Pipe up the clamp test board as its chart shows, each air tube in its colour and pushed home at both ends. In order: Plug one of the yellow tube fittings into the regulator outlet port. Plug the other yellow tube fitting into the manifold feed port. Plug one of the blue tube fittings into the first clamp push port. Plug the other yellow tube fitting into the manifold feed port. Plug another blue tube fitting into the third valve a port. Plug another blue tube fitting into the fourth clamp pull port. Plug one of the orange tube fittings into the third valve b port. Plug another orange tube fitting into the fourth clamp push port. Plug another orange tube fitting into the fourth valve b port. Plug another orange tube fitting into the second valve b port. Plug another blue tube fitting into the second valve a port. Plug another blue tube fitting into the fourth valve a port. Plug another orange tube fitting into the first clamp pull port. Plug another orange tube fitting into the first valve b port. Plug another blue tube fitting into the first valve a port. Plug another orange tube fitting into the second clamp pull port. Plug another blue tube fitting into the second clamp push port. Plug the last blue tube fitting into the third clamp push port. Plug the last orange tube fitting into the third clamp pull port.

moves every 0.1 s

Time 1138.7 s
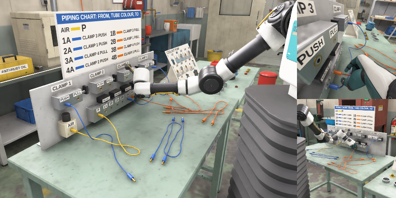C522 R488618541460587530561500579012t515528624i515566625m507543573r490540565l479539559e566572477

Rt500499500i500501500m499500501r500500501l500500501
Ri500498500r500500501
R501497499m500501501
R501496499
R502492498
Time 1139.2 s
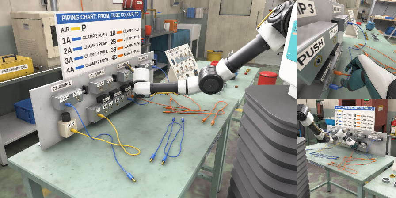C522 R488617541460587530561500579014t515527624i515567625m506543574r490540566l479539560e566572477

R504488497
R507483495
R511480493
R515478491
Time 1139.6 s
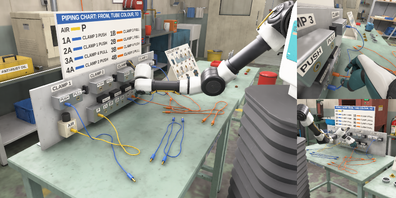C522 R490612539460587530561500579014t515527624i515567625m507544575r490540566l479539560e569574477

R517479491
R512485493
hold
R501498499
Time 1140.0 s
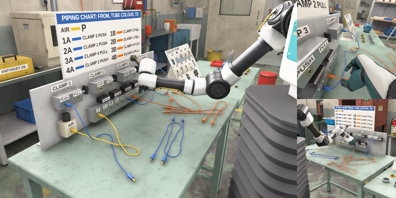C522 R495606537460587530561500579014t515527624i515567625m507544575r490540566l479539560e574577477

hold
hold
R508499505500504500500t500498500i500502500
R516502511500509500500
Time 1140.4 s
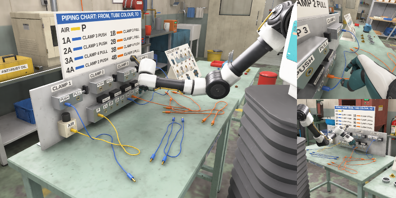C522 R496606537461587531563500578014t515526624i515567625m507544575r490540566l479539560e574577478

R524505518499514500500i500501500
R529507522499517499500
R532506524500518499500
R534506523500518499500
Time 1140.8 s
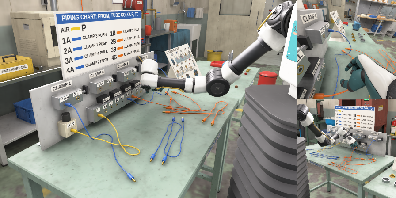C522 R507610547469587538579500562016t515525624i515568625m507544575r490540566l479539560e576577484

R534505523499518499500
R534505524500519499500
R534506524500519499500
R534508524500518500500
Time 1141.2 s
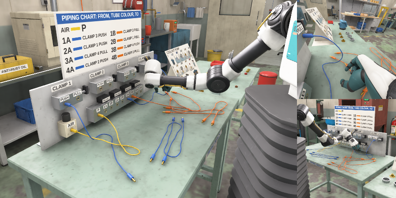C522 R521613557481588544592500539016t515525624i515568625m507544575r490540566l479539560e578575491

R534512521499517500500
R530514514499514500500
R524514508499510500500
R517511504499507500500
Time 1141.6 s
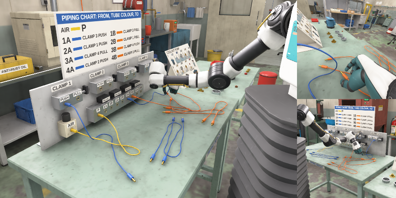C522 R533619564490588546598500520016t515525624i515568625m507544575r490540566l479539560e581573496

R509506501
hold
hold
hold
R500501495
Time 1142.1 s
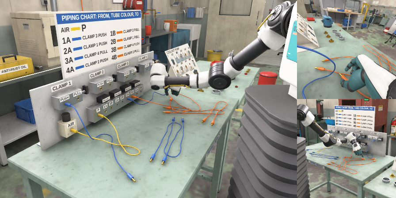C522 R535621565492588546599500517016t515525624i515568625m507544575r490540566l479539560e582573496

R499504491
R498506489
R498506490
R498506491
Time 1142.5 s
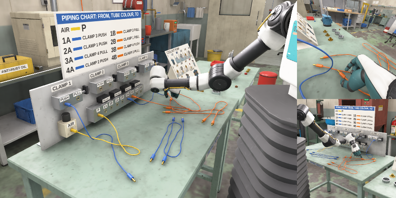C522 R534624561492588546599500517016t515525624i515568625m507544575r490540566l479539560e581575494

R498506491
R499506494
R501506497
R501504499
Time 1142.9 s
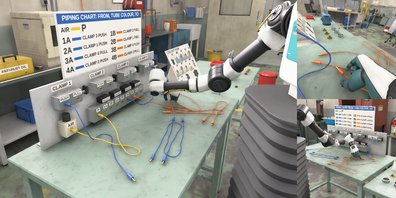C522 R534627559492588546599500517016t515525624i515568625m507544575r490540566l479539560e580575492

R501503499
R501502499
R501501499
hold
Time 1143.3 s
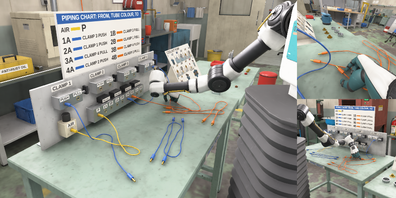C522 R534629559492588546599500517016t515525624i515568625m507544575r490540566l479539560e580575491

hold
R502500502
R503500505
R503500507
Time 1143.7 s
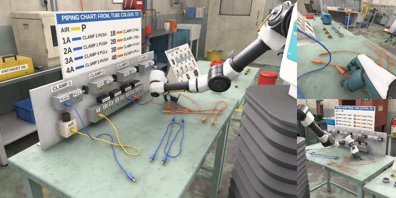C522 R534629560491588546598501517016t515525624i515568625m507544575r490540566l479539560e580575492

R504500508
R504500507t499500500
R504500506
hold
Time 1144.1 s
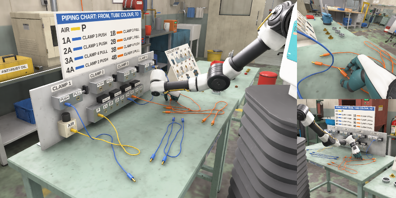C522 R535629563491588546598501517016t515525624i515568625m507544575r490540566l479539560e580574493

R502500501
hold
hold
Rt500504500i500496500
hold
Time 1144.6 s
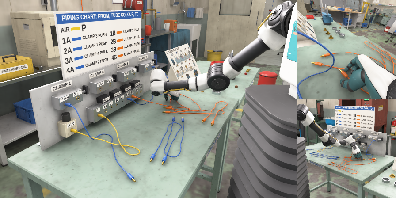C522 R535629563491588546598501517016t515525624i515568625m507544575r490540566l479539560e580574494

Rt500504500i500496500
Rt499504500i500496500
Rt499504500i500496500
Rt499505500i500496500
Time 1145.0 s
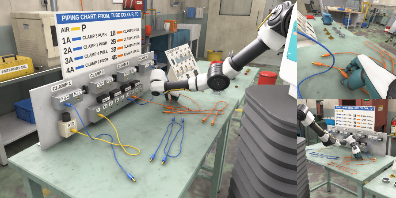C522 R535629564491588546599501517009t516529625i515562625m507544575r490540566l479539560e580574494

Rt499505500i500495500
Rt499505500i501495500
Rt499506500i501495500
Rt499506500i501495500
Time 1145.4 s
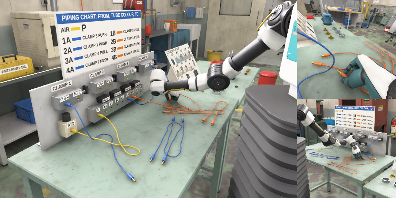C522 R535629564491588546598501517003t517533625i516558626m507544575r490540566l479539560e579574494

Rt499504499i500498499
Rt499507497i501494497m500500498r500500499l500500499
Rt499511496i501490496m500500497r500500497l501500497
Rt500512496i502489496m500500497
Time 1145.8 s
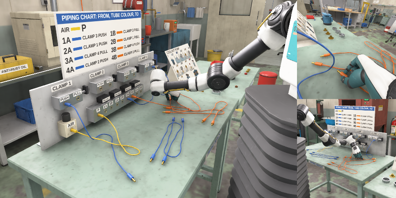C522 R535629564491588546599501517001t517534624i516556625m507544572r490540564l479539558e579574494

Rm500500497r500500497
Rm500500497r500500497l501500497
Rm500500497
Rm500500497r500500497
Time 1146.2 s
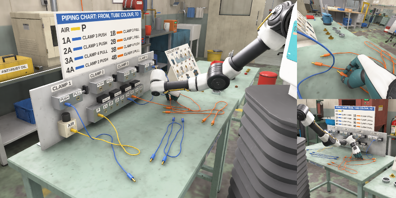C522 R535629564491588546599501517001t517534624i517556625m507544569r490540561l480539555e579574494

R502498499m500500497r500501497l500500498
R502497499
R502496499t499510497i501492497m500500497r500501498l500501498
R501495499t500506498i500495498m500500497l500501499
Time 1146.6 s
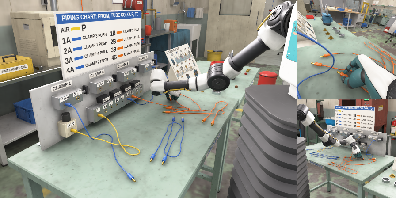C522 R535628564492588546599500517001t515535624i517556625m507544566r490541558l479540552e580574494

R501494499t501504499i500496499m500500498r499502499l500501500
R501493499m500500501r499501500
R501492498r500501501l500501501
R502492499t501505499
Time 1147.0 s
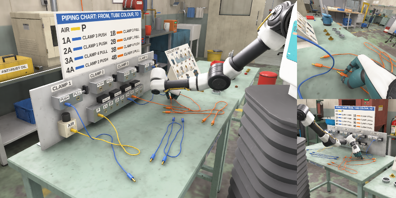C522 R535626563492588546599500517001t516534624i516557625m507544566r490542558l479541553e581574494

R505493501500498500500
R509494504500495500500
R514494507500492500500
R516493510500489500500
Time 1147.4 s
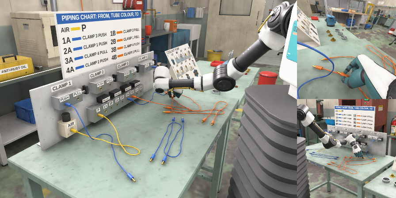C522 R539625566488589545597500525001t516534624i516557625m507544566r490542559l479541553e587576497

R517493512500488500500
R516494512500487500500
R514495513500487500500
R512496515500487500500
